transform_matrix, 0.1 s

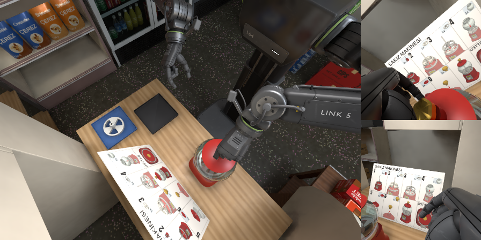R 457 -74 1194, -2 65 -76, 100 3 0, 33, tips 13 8 105, 13 71 106, 5 37 63, -9 34 56, -18 33 50. L 512 184 1165, -2 0 -100, -98 -18 2, 23, tips 13 -15 105, 13 -63 106, 5 -37 52, -9 -36 47, -18 -35 43. Base. Camera 682 199 1667, -25 -31 -92, -77 64 -1
right matrix: -0.021 1.000 -0.016 0.457 0.763 0.026 0.646 -0.074 0.647 0.002 -0.763 1.194; gripper: 0.033; thumb: 0.013 0.008 0.105; index: 0.013 0.071 0.106; middle: 0.005 0.037 0.063; ring: -0.009 0.034 0.056; little: -0.018 0.033 0.050
left matrix: 0.176 -0.984 -0.019 0.512 -0.984 -0.176 0.002 0.184 -0.005 0.018 -1.000 1.165; gripper: 0.023; thumb: 0.013 -0.015 0.105; index: 0.013 -0.063 0.106; middle: 0.005 -0.037 0.052; ring: -0.009 -0.036 0.047; little: -0.018 -0.035 0.043
base: 0.000 0.000 0.000

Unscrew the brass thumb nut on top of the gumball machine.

right matrix: -0.021 1.000 -0.015 0.457 0.763 0.026 0.646 -0.073 0.646 0.002 -0.763 1.194; gripper: 0.034; thumb: 0.013 0.007 0.105; little: -0.018 0.033 0.049
left matrix: -0.413 -0.911 -0.007 0.513 -0.911 0.413 -0.004 0.189 0.006 0.005 -1.000 1.166; gripper: 0.030; thumb: 0.013 -0.010 0.105; index: 0.014 -0.069 0.106; middle: 0.005 -0.036 0.057; ring: -0.009 -0.035 0.050; little: -0.017 -0.033 0.046
